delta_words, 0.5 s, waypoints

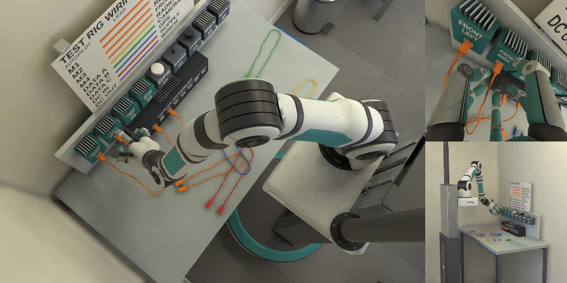R -248 1073 311, -58 65 49, 77 23 59, 46, tips 0 -31 147, 45 -14 150, 18 25 147, -19 25 147, -30 -9 147. Base. Camera 2126, 2 96 29, 100 -2 0

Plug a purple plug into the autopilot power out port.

R right 100 up 2 away 40 tipaway 0 open 6t500497500i488503497m501502500r499503500l498499500 B500501500
